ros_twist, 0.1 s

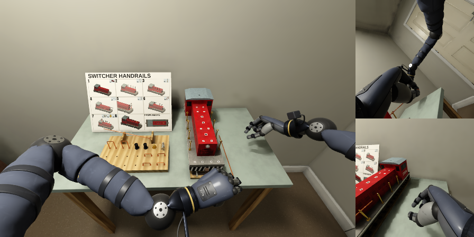R 565 -311 913, 4 64 -77, 100 0 6, 4, tips 15 32 125, 16 60 125, 6 43 74, -10 40 66, -21 39 59. L 321 -173 943, 33 -72 -62, -11 62 -78, 0, tips 15 -43 124, 17 -53 126, 7 -45 67, -10 -41 60, -21 -40 54. Base. Camera 135 -2 1374, 76 -2 -65, -2 -100 0

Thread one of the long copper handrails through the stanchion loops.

right_twist: {linear: {x: 0.000, y: 0.000, z: 0.000}, angular: {x: 0.00, y: 0.00, z: 0.00}}
right_gripper: {position: 0.004}
right_thumb: {thumb_x: 0.000, thumb_y: 0.000, thumb_z: 0.000}
right_index: {index_x: 0.000, index_y: 0.000, index_z: 0.000}
right_middle: {middle_x: 0.000, middle_y: 0.000, middle_z: 0.000}
right_ring: {ring_x: 0.000, ring_y: 0.000, ring_z: 0.000}
right_little: {little_x: 0.000, little_y: 0.000, little_z: 0.000}
left_twist: {linear: {x: 0.014, y: -0.006, z: -0.007}, angular: {x: 0.55, y: -0.05, z: 0.00}}
left_gripper: {position: 0.000}
left_thumb: {thumb_x: 0.000, thumb_y: -0.014, thumb_z: -0.004}
left_index: {index_x: 0.000, index_y: 0.011, index_z: -0.005}
left_middle: {middle_x: 0.000, middle_y: 0.000, middle_z: 0.000}
left_ring: {ring_x: 0.001, ring_y: -0.011, ring_z: -0.003}
left_little: {little_x: 0.000, little_y: 0.000, little_z: 0.000}
cmd_vel: {linear: {x: 0.000, y: 0.000}, angular: {z: 0.00}}
